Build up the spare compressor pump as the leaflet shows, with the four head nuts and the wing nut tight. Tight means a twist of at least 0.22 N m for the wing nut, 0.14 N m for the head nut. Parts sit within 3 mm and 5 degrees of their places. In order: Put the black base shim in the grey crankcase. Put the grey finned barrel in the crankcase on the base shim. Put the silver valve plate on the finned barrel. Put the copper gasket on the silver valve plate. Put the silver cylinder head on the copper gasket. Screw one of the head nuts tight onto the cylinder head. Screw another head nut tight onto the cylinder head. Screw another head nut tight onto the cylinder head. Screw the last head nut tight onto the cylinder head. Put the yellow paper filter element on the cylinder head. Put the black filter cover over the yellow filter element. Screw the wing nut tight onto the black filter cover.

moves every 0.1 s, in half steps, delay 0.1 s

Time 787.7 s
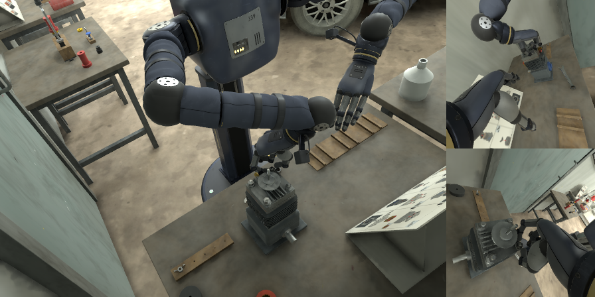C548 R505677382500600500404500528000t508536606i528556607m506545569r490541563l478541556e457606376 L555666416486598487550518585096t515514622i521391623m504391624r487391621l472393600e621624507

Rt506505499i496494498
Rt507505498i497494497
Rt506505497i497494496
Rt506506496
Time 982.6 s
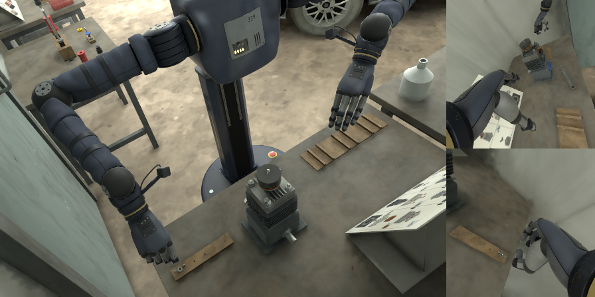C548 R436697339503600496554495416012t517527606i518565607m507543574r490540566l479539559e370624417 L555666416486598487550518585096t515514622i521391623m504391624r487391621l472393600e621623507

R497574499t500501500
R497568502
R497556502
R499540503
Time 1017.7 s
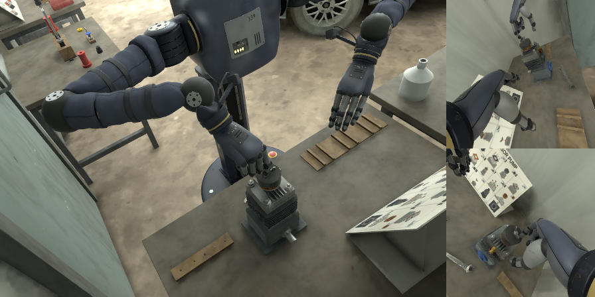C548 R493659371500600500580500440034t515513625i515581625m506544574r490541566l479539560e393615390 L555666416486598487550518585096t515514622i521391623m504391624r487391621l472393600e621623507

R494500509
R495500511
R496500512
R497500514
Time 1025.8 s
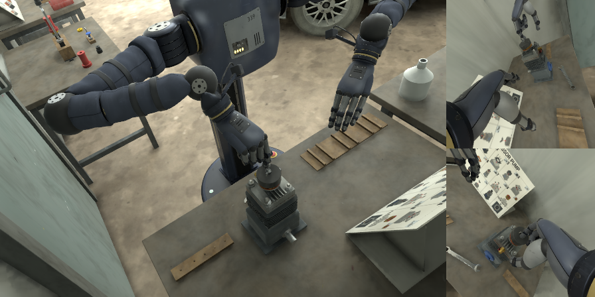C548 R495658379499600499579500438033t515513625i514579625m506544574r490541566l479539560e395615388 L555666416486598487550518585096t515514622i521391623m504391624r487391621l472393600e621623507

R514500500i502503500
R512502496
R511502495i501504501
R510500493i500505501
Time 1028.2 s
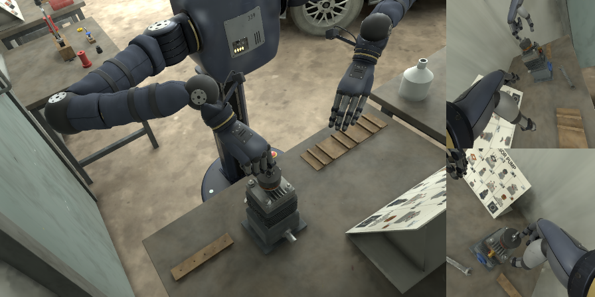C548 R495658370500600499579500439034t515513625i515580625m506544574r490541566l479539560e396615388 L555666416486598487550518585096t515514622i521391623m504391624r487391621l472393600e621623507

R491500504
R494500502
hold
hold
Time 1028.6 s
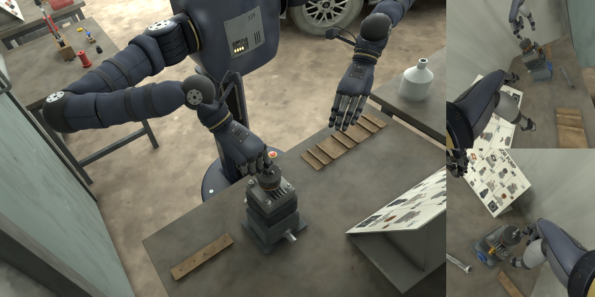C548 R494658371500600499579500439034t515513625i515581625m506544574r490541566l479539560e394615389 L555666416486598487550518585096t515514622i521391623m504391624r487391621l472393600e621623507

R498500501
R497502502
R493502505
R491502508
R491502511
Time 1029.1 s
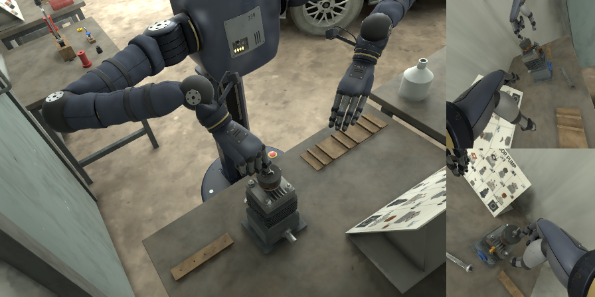C548 R493658372500600499579500439034t515513625i515581625m506544574r490541566l479539560e393615390 L555666416486598487550518585096t515514622i521391623m504391624r487391621l472393600e621623507

R492502510
R494502509
R494500509
R495500511
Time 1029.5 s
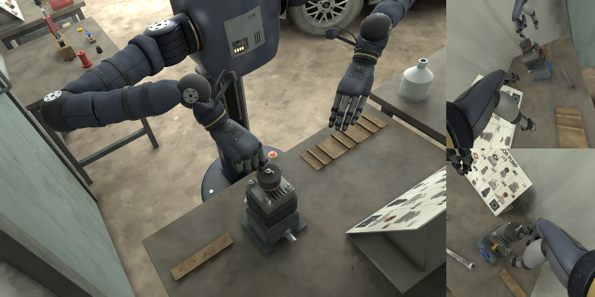C548 R491659374500600499579500439034t515513625i515581625m506544574r490541566l479539560e391616391 L555666416486598487550518585096t515514622i521391623m504391624r487391621l472393600e621623507

R499500513
R502500513
R504500512
R505500511
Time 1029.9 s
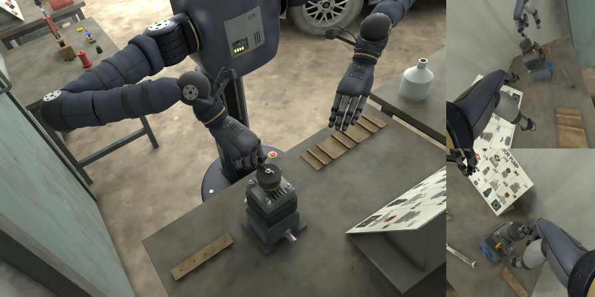C548 R491659376500600499579500439034t515513625i515581625m506544574r490541566l479539560e391616392 L555666416486598487550518585096t515514622i521391623m504391624r487391621l472393600e621623507

R507500510
R507498510
R508498509
R510498508
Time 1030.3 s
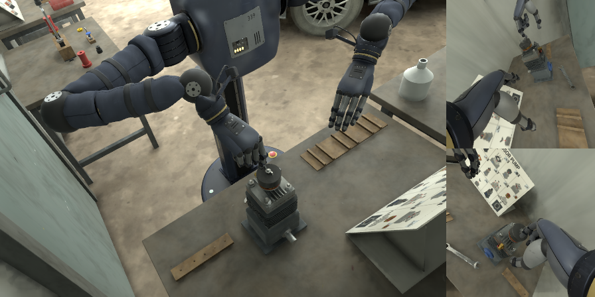C548 R492658378500600499579500439034t515513625i515581625m506544574r490541566l479539560e392616391 L555666416486598487550518585096t515514622i521391623m504391624r487391621l472393600e621623507

R511500509
R512502506
R512502504
R513504501
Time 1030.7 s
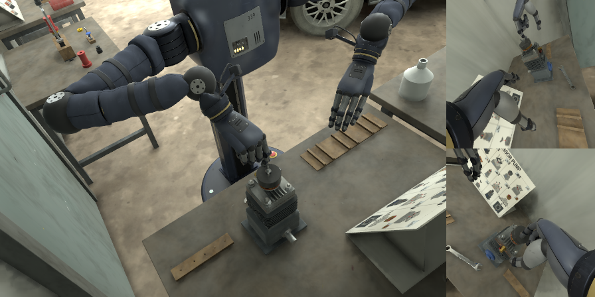C548 R494658379500600499579500439033t515513625i515580625m506544574r490541566l479539560e394615389 L555666416486598487550518585096t515514622i521391623m504391624r487391621l472393600e621623507

R514504500
R515504497i501502501
R513504494i501503501
R510504493i501504501
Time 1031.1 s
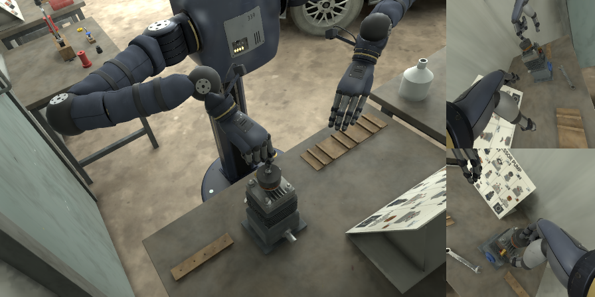C548 R497659379500600499579500439032t515513625i515578626m506544574r490541566l479539560e397615387 L555666416486598487550518585096t515514622i521391623m504391624r487391621l472393600e621623507

R509502492i501505500e509492496
R508502490i500505500
R508502487
R506500488
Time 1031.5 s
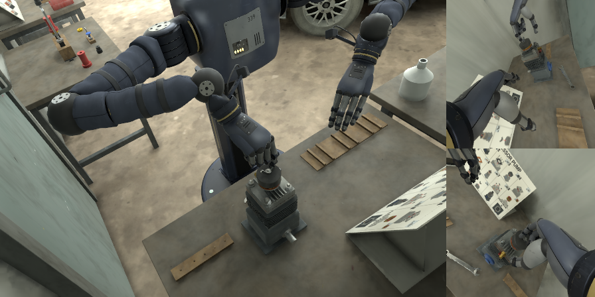C548 R499659378500600499579500439033t515513625i516579626m506544574r490541566l479539560e398614386 L555666416486598487550518585096t515514622i521391623m504391624r487391621l472393600e621624507

R504500488i499506499
R500500486
R499500484
R497500485
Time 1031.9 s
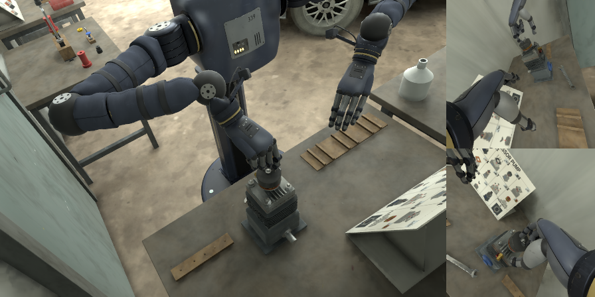C548 R499659375500600499579500439034t515513625i516581625m506544574r490541566l479539560e399614386 L555666416486598487550518585096t515514622i521391623m504391624r487391621l472393600e621623507

R495502486
R491502487
R489502488i498502500
R488500489i498501500
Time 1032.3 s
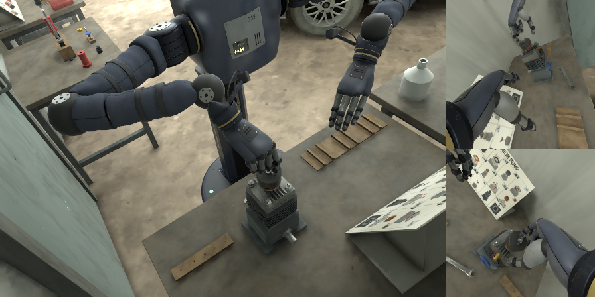C548 R498659373500600499580500439035t515513625i516584625m506544574r490541566l479539560e398615386 L555666416486598487549518585096t515514622i521391623m504391624r487391621l472393600e621623507

R488498489i498499500
R487498492i499498500
R485500496i499496500
R484500499
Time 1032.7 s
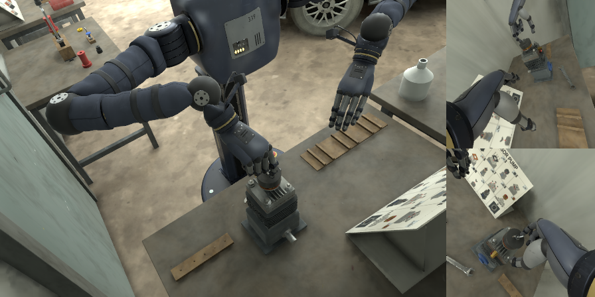C548 R496659372500600500579500439036t515513625i515585625m506544574r490541566l479539560e396615388 L555666416486598487549518585096t515514622i521391623m504391624r487391621l472393600e621623507

R484498499i499495500
R485498503i500494500
R486498505i500494500
R488498508i501494500
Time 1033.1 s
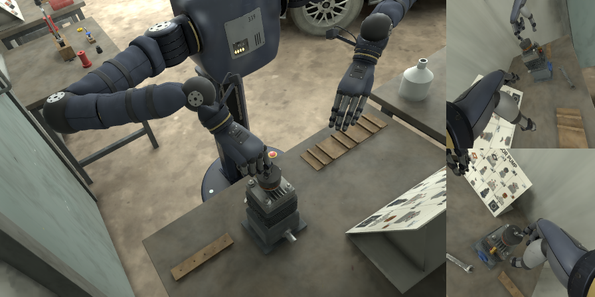C548 R493659372500600499579500439035t515513625i514584625m506544574r490541566l479539560e394616390 L555666416486598487550518585096t515514622i521391623m504391624r487391621l472393600e621623507

R490498510i501494500
R492498510i501498500
R494500512i501500500
R496498512
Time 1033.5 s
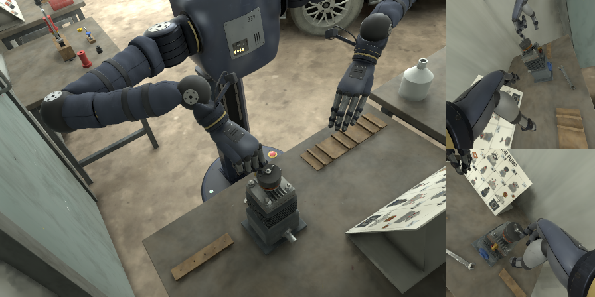C548 R491659373500600499579500439034t515513625i514580625m506544574r490541566l479539560e391616391 L555666416486598487550518585096t515514622i521391623m504391624r487391621l472393600e621623507

R499498513
R501496516
R503496515i502499500
R505496514
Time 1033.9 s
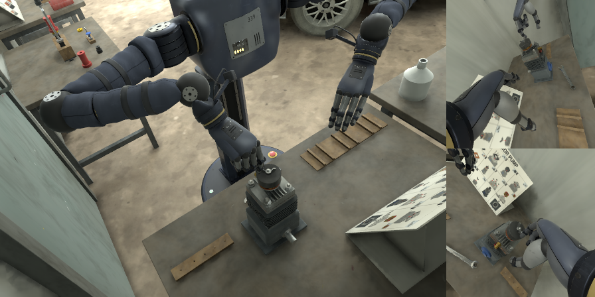C548 R490659376499600500579500438034t515513625i514580625m506544574r490541566l479539560e391616392 L555666416486598487550518585096t515514622i521391623m504391624r487391621l472393600e621623507

R507498514
R509498513
R510500510
R511500509
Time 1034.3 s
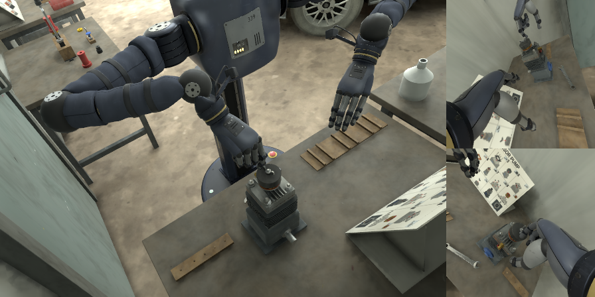C548 R492659378499600499579500439033t515513625i515579625m506544574r490541566l479539560e392616391 L555666416486598487550518585096t515514622i521391623m504391624r487391621l472393600e621623507

R511502509i502501501
R512502506
R513502505
R515502504i501502500
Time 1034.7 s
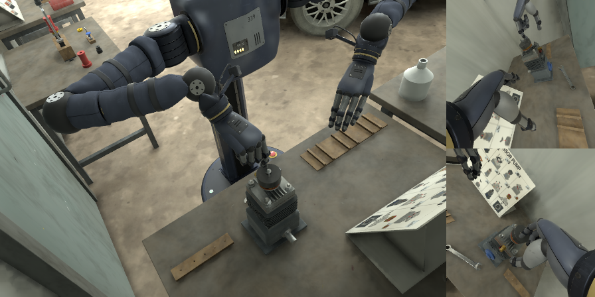C548 R494659379500600499579500439033t515513625i516579626m506544574r490541566l479539560e393615390 L555666416486598487550518585096t515514622i521391623m504391624r487391621l472393600e621623507

R516502501i500503500
R513502498
R511502495i499504500
R512502492i499505500
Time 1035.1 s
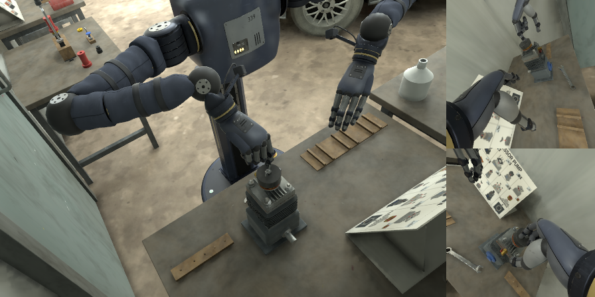C548 R497659380500600499579500439032t515513625i516578626m506544574r490541566l479539560e396615388 L555666416486598487550518585096t515514622i521391623m504391624r487391621l472393600e621623507

R510502490
R508502490i499506500
R506502488
R505502487i499507500
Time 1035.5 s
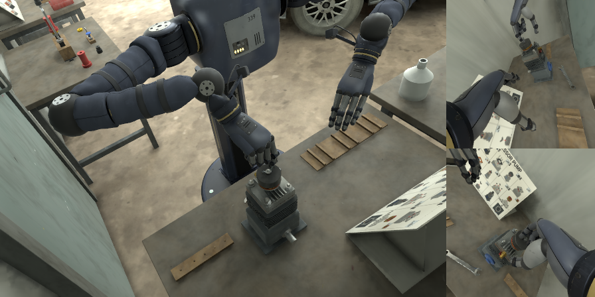C548 R499659378500600499579500439033t515513625i516579626m506544574r490541566l479539560e398615386 L555666416486598487550518585096t515514622i521391623m504391624r487391621l472393600e621623507

R503502486i499507500
R501502487
R501502487i498505499
R498502487e497494502
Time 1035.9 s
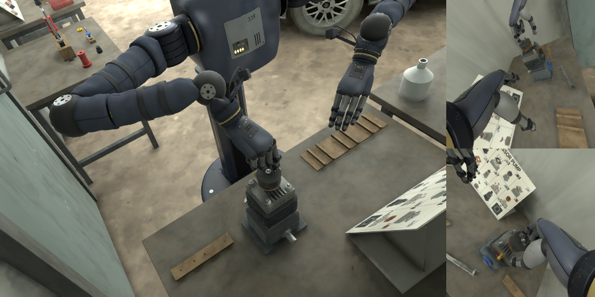C548 R499660376500600499579500439034t515513625i515582626m506544574r490541566l479539560e399615386 L555666416486598487550518585096t515514622i521391623m504391624r487391621l472393600e621623507

R496500488
R494500487
R494500487i499502500
R489498488i499501500
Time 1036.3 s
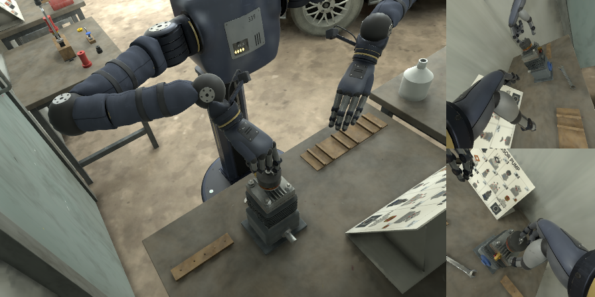C548 R499660374499600499579500439035t515513625i515584625m506544574r490541566l479539560e398615386 L555666416486598487550518585096t515514622i521391623m504391624r487391621l472393600e621624507

R488498489i499499500
R487498492
R485498493i499497500
R484500494i499496500
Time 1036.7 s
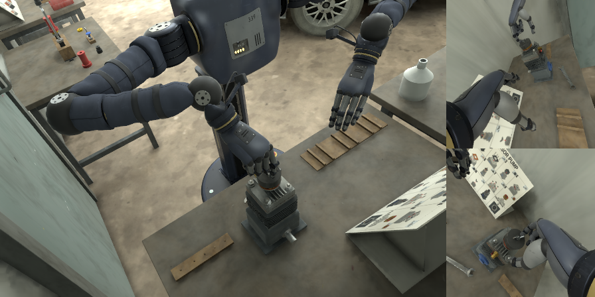C548 R497660372500600499579500439036t515513625i515585625m506544574r490541566l479539560e397615387 L555666416486598487550518585096t515514622i521391623m504391624r487391621l472393600e621624507

R483500497
R484498501i500495500
R485498503i500495500
R486498505i501494500
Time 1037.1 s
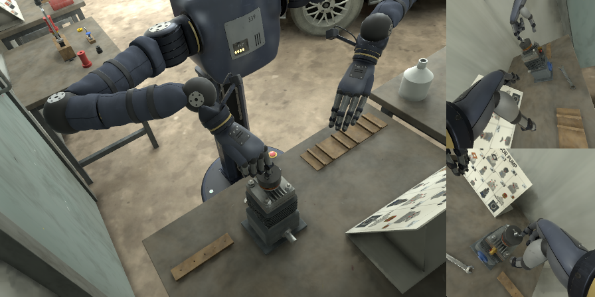C548 R494659371500600499579500439035t515513625i514584625m506544574r490541566l479539560e394616389 L555666416486598487550518585096t515514622i521391623m504391624r487391621l472393600e621624507

R490498507i501498500
R494498509
R495498511
hold
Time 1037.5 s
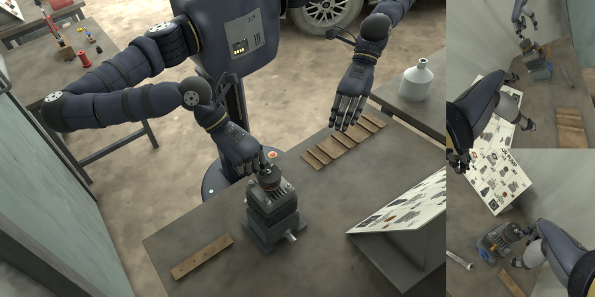C548 R491659372499600499579500439035t515513625i514582625m506544574r490541566l479539560e392616391 L555666416486598487550518585096t515514622i521391623m504391624r487391621l472393600e621624507

hold
Ri502497501
R501498504i502496501
hold
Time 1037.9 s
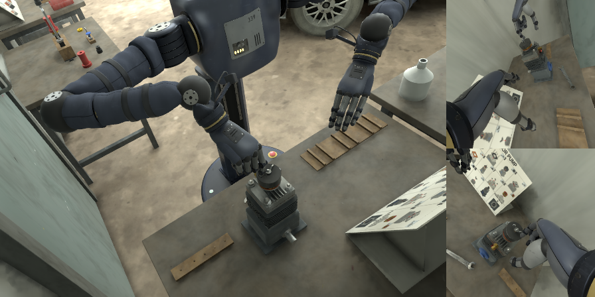C548 R491659373499600499579500438035t515513625i514582626m506544574r490541566l479539560e391616391 L555666416486598487550518585096t515514622i521391623m504391624r487391621l472393600e621624507

R501496504i502496500
R499492506
R499484506i502496499
R498478504
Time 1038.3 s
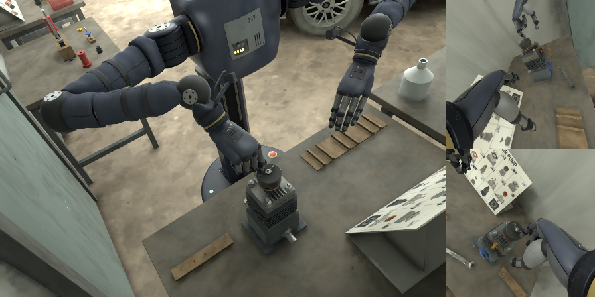C548 R491659373499600500579501438034t515513625i515581626m506544574r490541566l479539560e391616392 L555666416486598487550518585096t515514622i521391623m504391624r487391621l472393600e621624507

R502478503500496500500
R509484499500496500500i500502500
R519492496500494500500i499503500
R527498496500492500500
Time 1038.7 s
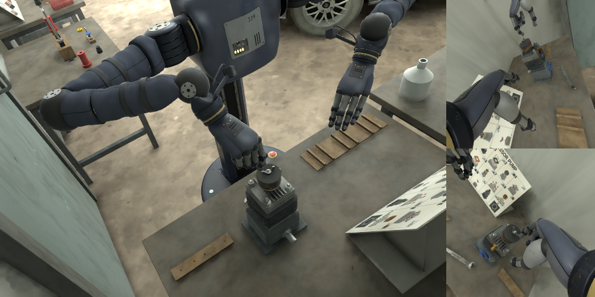C548 R492654373499600499580500440033t515513625i516579625m506544574r490541566l479539560e392615391 L555666416486598487550518585096t515514622i521391623m504391624r487391621l472393600e621623507

R530500498502490499500
R532500500502490499500
R530500501500490500500
R528500502499490498500
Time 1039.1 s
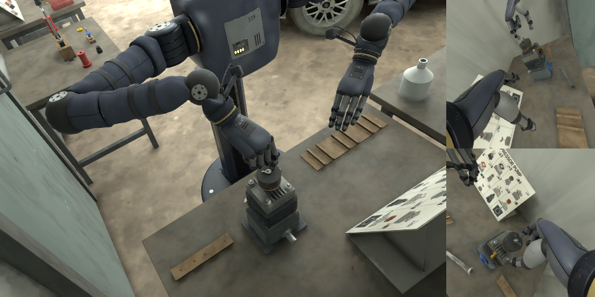C548 R498654373499600500584501447033t515513625i516580625m506544574r490541566l479539560e397614387 L555666416486598487550518585096t515514622i521391623m504391624r487391621l472393600e621624507

R524498500499492498500
R520498501500492500500
R516498501
R510500500500496500500
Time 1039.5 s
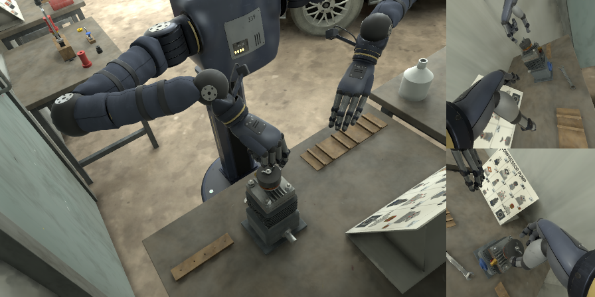C548 R504654373500600500588500452033t515513625i516580625m506544574r490541566l479539560e401614385 L555666416486598487550518585096t515514622i521391623m504391624r487391621l472393600e621624507

R506500501e502492499
hold
hold
hold
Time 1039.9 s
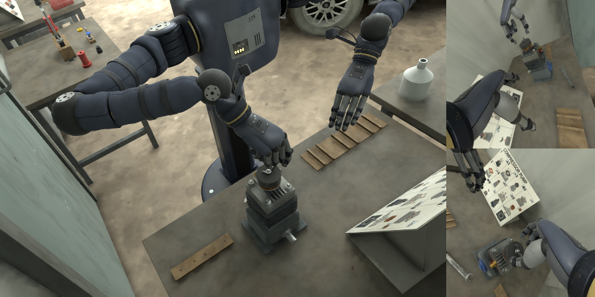C548 R505654373500600500588500453033t515513625i516580625m506544574r490541566l479539560e403612384 L555666416486598487550518585096t515514622i521391623m504391624r487391621l472393600e621623507

Rt501506500r500498500
Rt500507500r499500502
Rt500507500
Rt500507500r499500502
Rt501507500r500500502
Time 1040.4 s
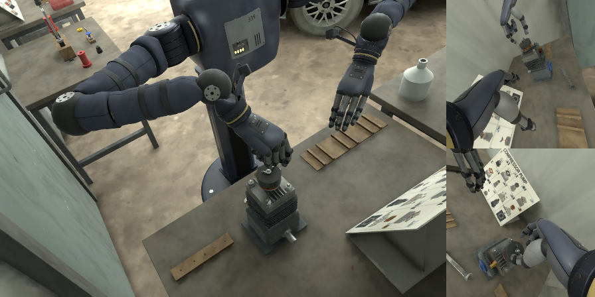C548 R505654373500600500588500453027t516519625i516580625m506544574r489540568l479539560e403613384 L555666416486598487550518585096t515514622i521391623m504391624r487391621l472393600e621623507

Rt501507499r500500502
Rt501506499r500500502
Rt501506499r500500502
Rr500500502
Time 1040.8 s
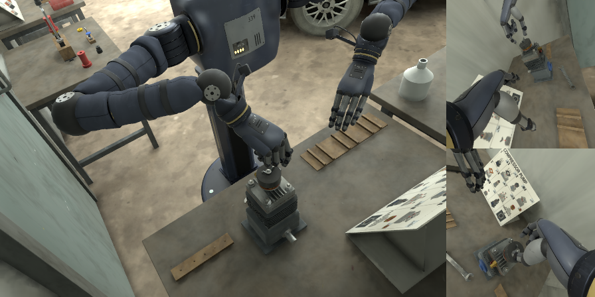C548 R505654373500600500588500453019t517528624i516580625m506544574r489540570l478539560e403613384 L555666416486598487550518585096t515514622i521391623m504391624r487391621l472393600e621623507

Rt500504500r500500502
Rt500504500r500501502
Rr500501502
Rr501498500
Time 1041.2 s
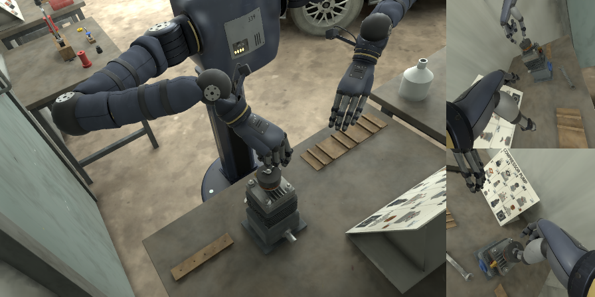C548 R505654373500600500588500453014t517533624i516580625m506544574r489540573l478539560e403613384 L555666416486598487550518585096t515514622i521391623m504391624r487391621l472393600e621623507

Rr500501502
Rr500501502
Rr499501502
Rr500501502
Rr500501502
Rr500501502
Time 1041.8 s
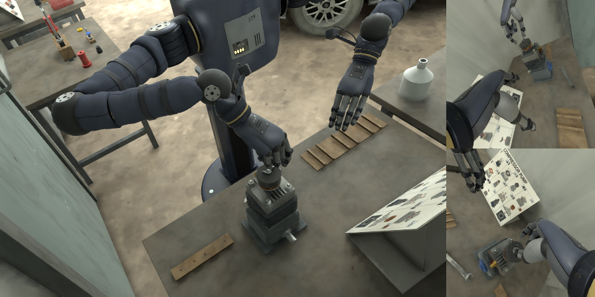C548 R505654373500600500588500453012t517535624i516580625m506544574r489541576l479539560e403613384 L555666416486598487550518585096t515514622i521391623m504391624r487391621l472393600e621623507

Rr500501502
Rr500501502
Rr500501502
Rr500501502
Rr500501502
Rr500501502
hold
Rt500495501i500504501m500500504r500501502
Rt499482503i501511502m499501520r499503511l501498505
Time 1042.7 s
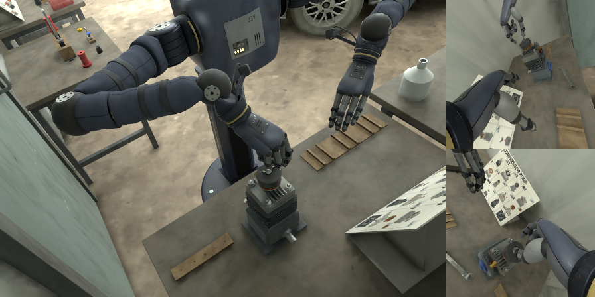C548 R505654373500600500588500453012t517535624i516580625m506544574r489543582l479539560e403613384 L555666416486598487550518585096t515514622i521391623m504391624r487391621l472393600e621623507

Rt498466502i504520500m498528544r499518531l501500526
Rt498463499i505518498m498554544r499543537l497525546
Rt499473496i504510498m499551526r500555525l492555538
Rt500485496i502504499m500530506r499537508l492557515
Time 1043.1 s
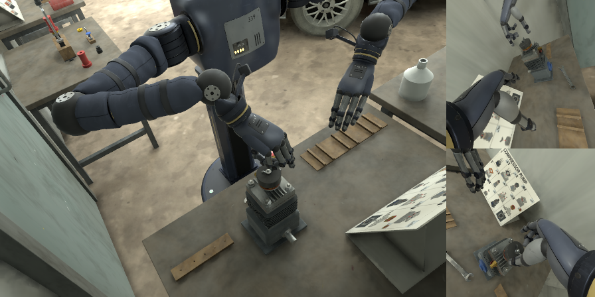C548 R505654373500600500588500453067t515503627i519600626m504569619r489563615l479541590e403613384 L555666416486598487550518585096t515514622i521391623m504391624r487391621l472393600e621623507

Rm500514499r499519499l496539496
Rm500510500r499509498l500517494
Ri500501500
Rl500503498
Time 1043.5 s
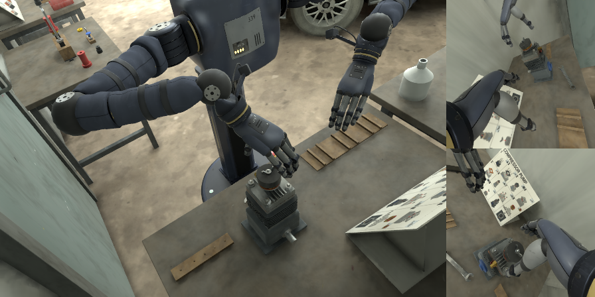C548 R505654373500600500588500453096t515488623i521604625m504604625r488604622l472602604e403613384 L555666416486598487550518585096t515514622i521391623m504391624r487391621l472393600e621623507

Ri500501500r500501500
Rt502507502r499496501
Rt501509502r498496501
Rr498496501
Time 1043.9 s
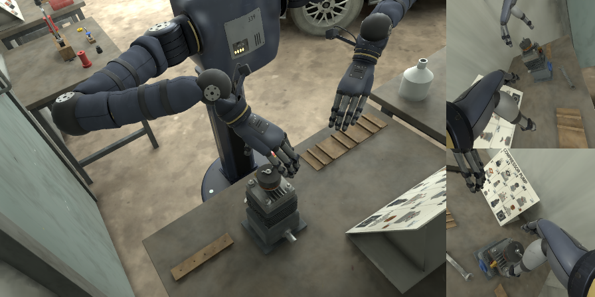C548 R505654373500600500588500453096t516489623i521605624m504607626r487606622l472602604e403613384 L555666416486598487550518585096t515514622i521391623m504391624r487391621l472393600e621623507

Rt500508502r498496501
Rt500507501r498496501
Rt501508501r498496501
Rt501508501r499496501
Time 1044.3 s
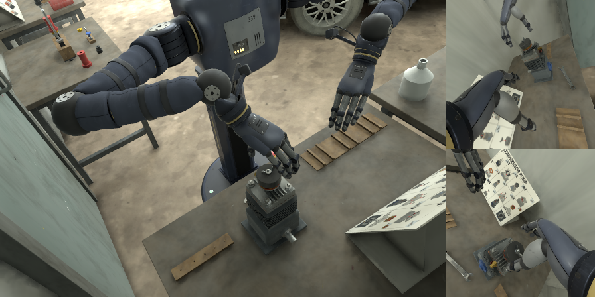C548 R505654373500600500588500453091t517500626i521605624m504607626r485601623l472601604e403613384 L555666416486598487550518585096t515514622i521391623m504391624r487391621l472393600e621623507

Rt501507501r499496501
Rt501507501r500496501
Rt501507501r500496501
Rt501507501r500496500
